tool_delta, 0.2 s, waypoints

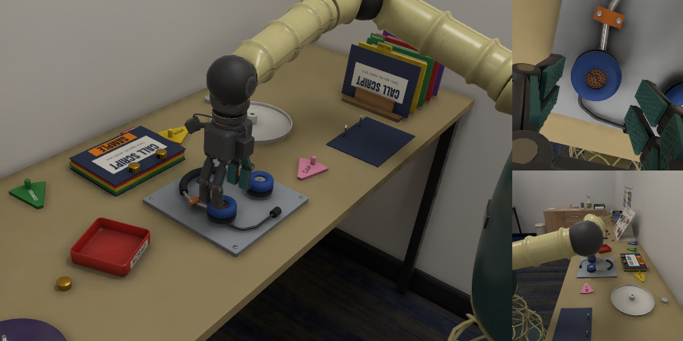R -2 678 971, 1 100 0, 59 -1 81, 74. Base. Camera 761, 5 54 84, 100 -9 0

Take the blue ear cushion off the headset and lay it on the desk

R503497517500501500500 B500500500
